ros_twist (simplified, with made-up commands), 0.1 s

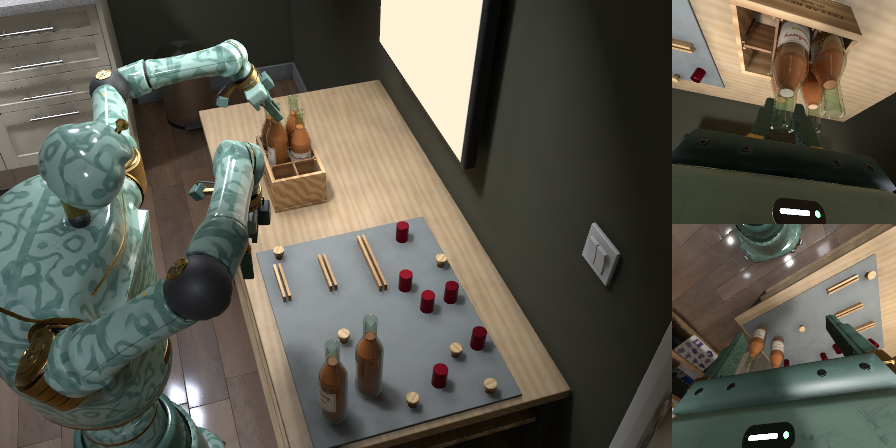R 346 46 1180, 0 0 -100, 0 100 0, 110. L 367 646 1072, 49 13 -86, -26 97 0, 28. Base. Camera 499 -908 2161, 1 72 -69, 100 -2 -1

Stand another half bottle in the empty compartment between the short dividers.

right_twist: {linear: {x: 0.000, y: 0.000, z: 0.000}, angular: {x: 0.00, y: 0.00, z: 0.00}}
right_gripper: {position: 0.110}
left_twist: {linear: {x: -0.004, y: 0.000, z: -0.085}, angular: {x: 0.00, y: 0.00, z: 0.00}}
left_gripper: {position: 0.018}
cmd_vel: {linear: {x: 0.000, y: 0.000}, angular: {z: 0.00}}
